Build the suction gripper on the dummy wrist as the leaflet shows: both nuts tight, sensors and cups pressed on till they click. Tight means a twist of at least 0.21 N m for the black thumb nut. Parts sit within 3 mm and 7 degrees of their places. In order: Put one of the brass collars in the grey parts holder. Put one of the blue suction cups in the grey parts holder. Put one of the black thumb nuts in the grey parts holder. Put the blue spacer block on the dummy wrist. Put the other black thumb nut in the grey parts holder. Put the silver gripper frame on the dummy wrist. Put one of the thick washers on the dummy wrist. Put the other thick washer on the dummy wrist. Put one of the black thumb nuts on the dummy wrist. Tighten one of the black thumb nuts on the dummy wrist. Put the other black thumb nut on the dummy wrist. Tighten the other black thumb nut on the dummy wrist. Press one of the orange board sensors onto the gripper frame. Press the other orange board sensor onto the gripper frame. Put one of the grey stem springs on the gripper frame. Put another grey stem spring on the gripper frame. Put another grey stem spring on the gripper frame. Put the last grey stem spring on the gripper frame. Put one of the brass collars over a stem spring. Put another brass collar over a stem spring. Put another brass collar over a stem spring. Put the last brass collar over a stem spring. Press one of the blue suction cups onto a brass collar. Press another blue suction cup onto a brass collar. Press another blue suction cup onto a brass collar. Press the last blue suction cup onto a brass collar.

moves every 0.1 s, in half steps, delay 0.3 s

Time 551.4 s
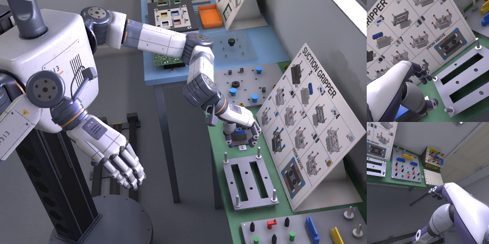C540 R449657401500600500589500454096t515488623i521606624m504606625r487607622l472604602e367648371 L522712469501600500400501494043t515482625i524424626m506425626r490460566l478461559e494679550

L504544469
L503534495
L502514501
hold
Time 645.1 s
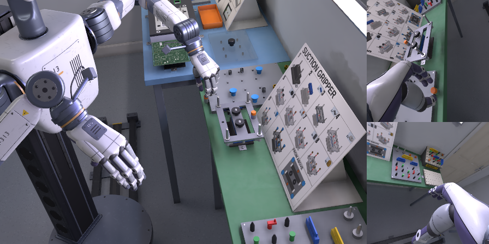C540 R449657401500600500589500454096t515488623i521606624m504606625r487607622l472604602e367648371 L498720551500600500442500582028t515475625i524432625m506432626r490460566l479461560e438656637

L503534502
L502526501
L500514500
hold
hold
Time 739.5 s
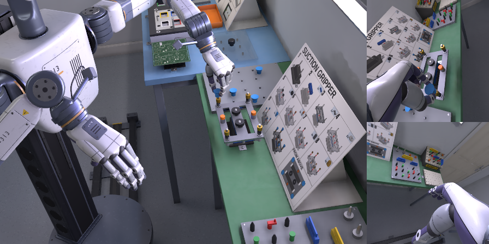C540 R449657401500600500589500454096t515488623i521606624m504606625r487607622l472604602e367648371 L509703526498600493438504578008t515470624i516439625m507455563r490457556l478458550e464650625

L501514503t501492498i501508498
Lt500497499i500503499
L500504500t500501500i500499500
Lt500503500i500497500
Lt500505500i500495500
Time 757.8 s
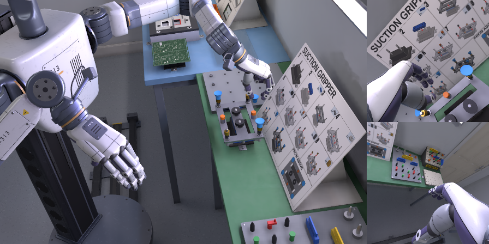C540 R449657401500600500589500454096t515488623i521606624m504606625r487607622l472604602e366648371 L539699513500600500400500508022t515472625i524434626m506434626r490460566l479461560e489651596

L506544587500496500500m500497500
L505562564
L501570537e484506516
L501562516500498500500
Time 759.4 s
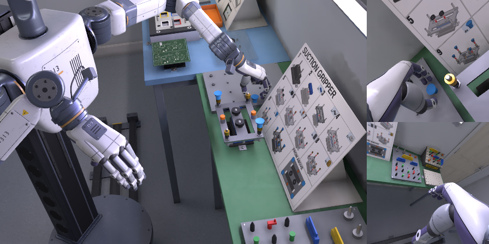C540 R449657401500600500589500454096t515488623i521606624m504606625r487607622l472604602e367648371 L541724544500600500400500504038t515480625i524426626m506426626r490460566l479461560e475656615

Lt500493500i500506500m500506500
Lt500487500i500512500m500512500
Lt500488500i500513500m500513500
Lt501495499i500503499m500503499
Lt500500499i500502500m500503500
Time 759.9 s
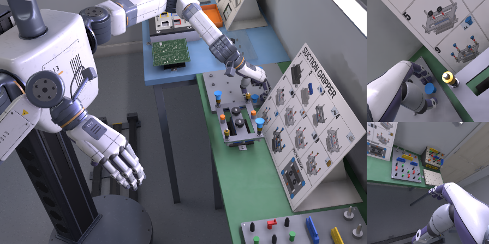C540 R449657401500600500589500454096t515488623i521606624m504606625r487607622l472604602e367648371 L541725544500600500400500504036t515479625i524427626m506427626r490460566l479461560e475656615

Lt501493498i499505499m500503499r500500499l500500499
Lt501486496i499509498m500507497r500500497l500500497
Lt502480494i498511497m499509496l501500497
Lt502484495i499509497m499506497r500500497
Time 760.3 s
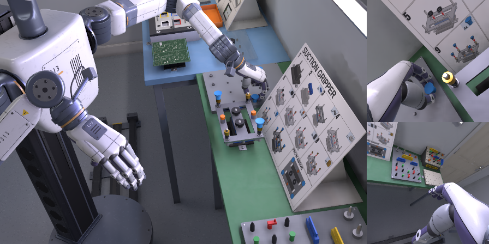C540 R449657401500600500589500454096t515488623i521606624m504606625r487607622l472604602e367648371 L541725544500600500400500504017t515469624i524436625m506437625r490460566l479461560e475656615

Lt502489497i499507498m500504499r500500497l501499498
Lt502490497l501500498
L501496498m500503499r500500497l500500498
L501490498t501491498i498506498r500500497l500500498
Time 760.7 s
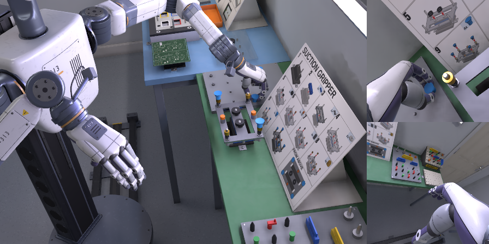C540 R449657401500600500589500454096t515488623i521606624m504606625r487607622l472604602e366648371 L541725544500600500400500504013t515467624i524438626m506440624r490460563l479461557e475656615

L500482500t501492498m500503499l500500498
L499478502m500502499r499499498l500499498
L500484500i499505498l500499498
Lr500499498
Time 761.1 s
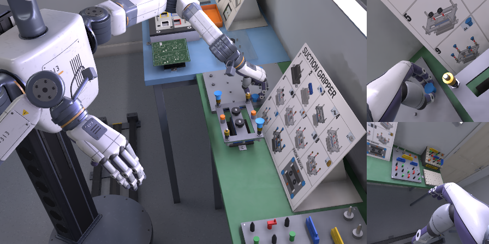C540 R449657401500600500589500454096t515488623i521606624m504606625r487607622l472604602e366648371 L542724543500600500400500504013t515467624i524438626m506440625r491460559l479460554e475656615

Lt501492498r500499499l500499499
L500500500
Lt502491497r500498499
L500486500i499506498
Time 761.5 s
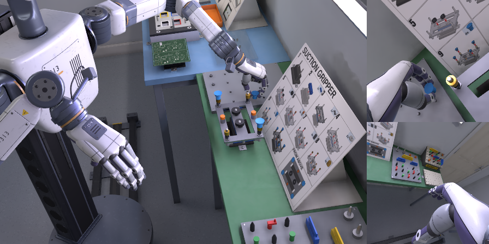C540 R449657401500600500589500454096t515488623i521606624m504606625r487607622l472604602e366648371 L541721544500600500400500504014t515468624i523438625m506440625r490459557l479459552e475655615

L500462500501502498500
L496434492499502497500t501490497i499507498m500503499
L489416480499502497500t501489497i499508498m500504499
L478416458499502497500t501488497
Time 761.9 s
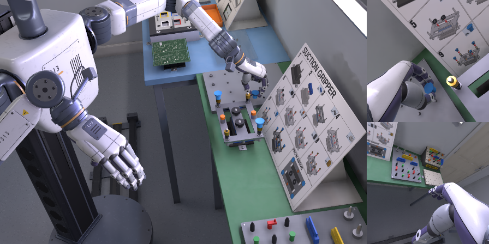C540 R449657401500600500589500454096t515488623i521606624m504606625r487607622l472604602e366648371 L541720544500600500400500504013t515467624i523437625m506440625r490457556l478458551e475655615

L467430434501502498500t502488496m500505498e529484471
L459452414501504498500t502486496i499509498e540488455
L456472405502504497500t502486495i499509497e547492445
L451486401501504496500t501489496i499508497m500504498e550496435
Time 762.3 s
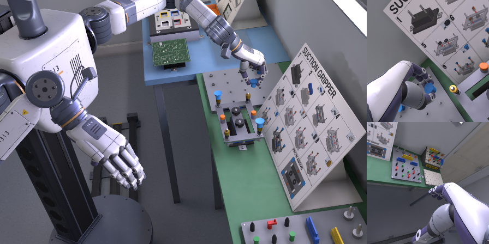C540 R449657401500600500589500454096t515488623i521606624m504606625r487607622l472604602e367648371 L538704538502600500400502506013t515467624i524438625m506440625r490457556l478458551e475653615

L450490400t501492498i498507498m500502499e550496430
L450490400499504497500e547500423
L451490398t502491497e548496412
L451490398499504497500t502490497
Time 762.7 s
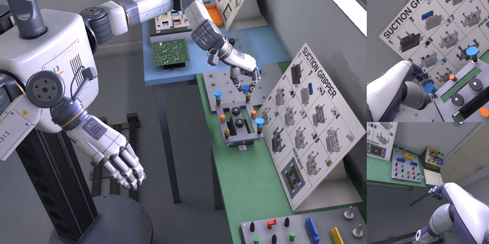C540 R449657401500600500589500454096t515488623i521606624m504606625r487607622l472604602e367648371 L529699519505600501400505508013t515467624i524438625m506440625r490457556l478458551e484651605

L451490398m500503499
L452498407499504497500t502489497
L460512420t501491498m500502499
L472528445501502498500t501490497m500503499e514508437
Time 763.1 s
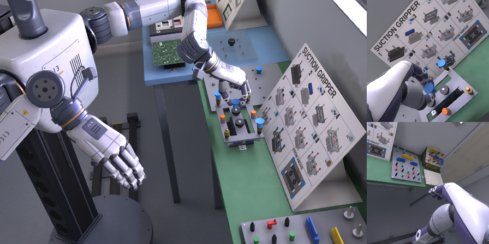C540 R449657401500600500589500454096t515488623i521606624m504606625r487607622l472604602e367648371 L519697499506600500401506510013t515467624i524438626m506440625r490457556l478458551e493650588

L486536471t501491498m500502499
L496530492i499506498
hold
hold
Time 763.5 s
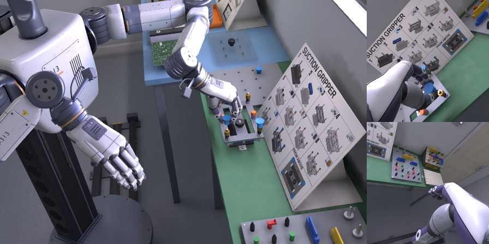C540 R449657401500600500589500454096t515488623i521606624m504606625r487607622l472604602e367648371 L512700485508600501401508512013t515467624i524438626m506440625r490457556l478458551e498652571

Lt502492497
L500500500
L500502500t501493498
L502510501t501491497i499507498r499500500
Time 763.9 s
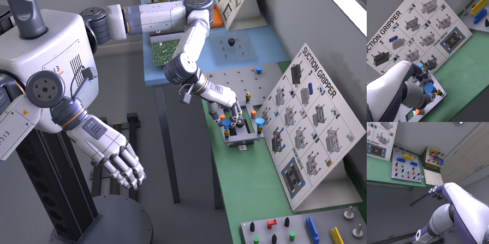C540 R449657401500600500589500454096t515488623i521606624m504606625r487607622l472604602e367648371 L512703485508600501401508512013t515467624i524437626m506440625r490457556l478458551e498653570

L502516501t501492498i499505498
L500514500t501497500i500502500m500501500r500500499
Lt500501500i500499500m500499500r501500500
Lt500503500i500497500m500497500
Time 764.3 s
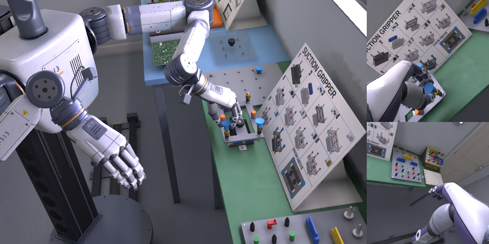C540 R449657401500600500589500454096t515488623i521606624m504606625r487607622l472604602e367648371 L512704485508600501401508512013t515467624i524438625m506440625r490457556l478458551e498654570

L500500500t500505500i500495500m500495500
Lt500513500i500488500m500486500r499500503l500501501
Lt500510500i500491500m500489500r499501504l500502505
Lr500502507l500501504
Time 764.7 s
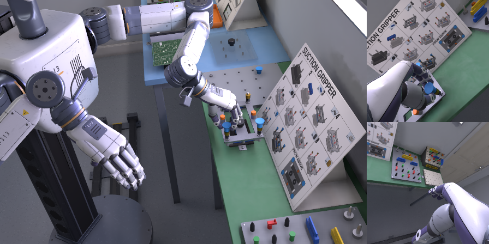C540 R449657401500600500589500454096t515488623i521606624m504606625r487607622l472604602e367648371 L512705485508600501401508512018t515470624i524435626m506438625r491457556l478458551e498655570

Ll500501503
Lr500499503l500500502
L500498500r500500502
L500482500500500507500l501500502
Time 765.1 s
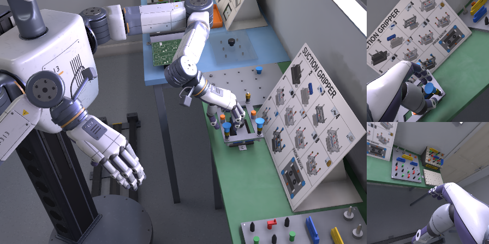C540 R449657401500600500589500454096t515488623i521606624m504606625r487607622l472604602e367648371 L512705485508600501401508512039t515480624i524426626m506426625r490459562l478460555e498655570

L501466498497502515500t500494501i500507500m500505501r500501502l501501503
L501470498498502513500t500489501i500513500m500511501
Lt500489500i500513500m500512500
L500498500t500488500i500509500m500512500
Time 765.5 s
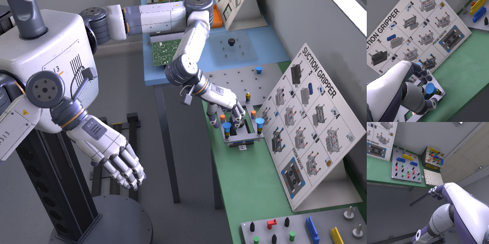C540 R449657401500600500589500454096t515488623i521606624m504606625r487607622l472604602e367648371 L512703485505600501401505512039t515480624i524426626m506426625r490459565l478460557e498654570

Lt500495500i500506500m500506500
Lt500496500m500504500
Lt501497499i499504499m500503499
Lt501492497i499505498m500505498r500500498l500499498
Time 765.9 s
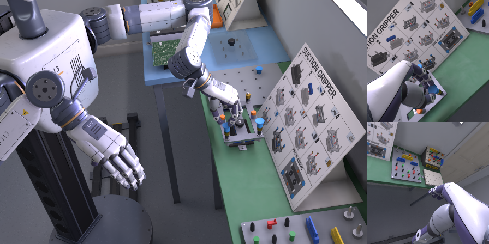C540 R449657401500600500589500454096t515488623i521606624m504606625r487607622l472604602e367648371 L512700485500600500401500513012t515467625i524440626m506440626r490459566l479461559e498653571

Lt500499500i500500499m500501500r500500501l500499500
Li500498501r500500501l500500501
Lm500498501
hold
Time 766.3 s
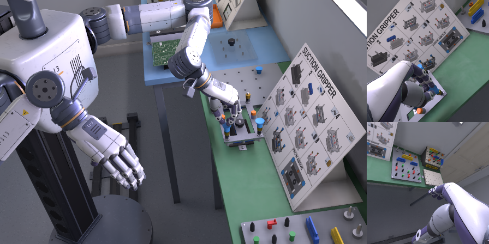C540 R449657401500600500589500454096t515488623i521606624m504606625r487607622l472604602e367648371 L512700485500600500401500513001t516461623i523445624m506445625r490459565l479461558e498653571

hold
L500506500500498500500
L500512500
L500516500
L500520500
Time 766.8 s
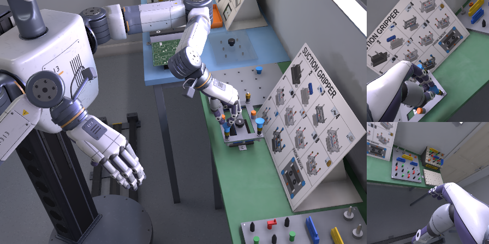C540 R449657401500600500589500454096t515488623i521606624m504606625r487607622l472604602e367648371 L512700485501600500401501513006t515464625i523442626m506443626r490459566l479461560e498653571

L499524502501500503500
L497528501t500499500i501500500
L497530501
Lm500498501
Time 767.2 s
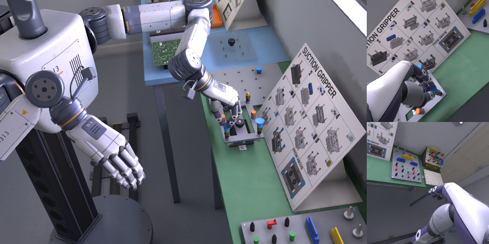C540 R449657401500600500589500454096t515488623i521606624m504606625r487607622l472604602e367648371 L512701485502600499401502511005t515464625i523443626m506444625r490459566l479461560e498653571

hold
Li501499500
hold
L497522501
L497510501t501499499
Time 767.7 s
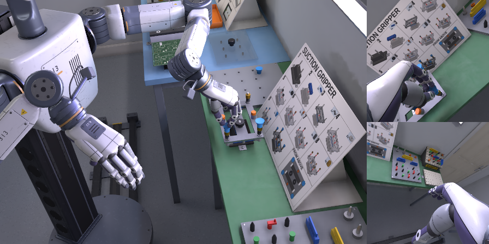C540 R449657401500600500589500454096t515488623i521606624m504606625r487607622l472604602e367648371 L512701485502600499401502511005t515464625i524443625m506444625r490459566l479461560e498654571

L501490503m500497501e500486500
L503468507m500497502e499476504
L510458528m500499500e494476530
L520470562500502500500t500501501i499500500m500501500e484486566
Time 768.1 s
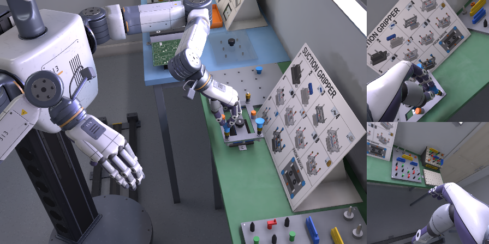C540 R449657401500600500589500454096t515488623i521606624m504606625r487607622l472604602e367648371 L512701485501600499401501511005t515464624i524443625m506443625r490459566l479461560e498654571

L533494590t500503501i499498500m500500499e473496596
L539510602
L538518604500502500500t500505500i500496500m500496500
L538518601
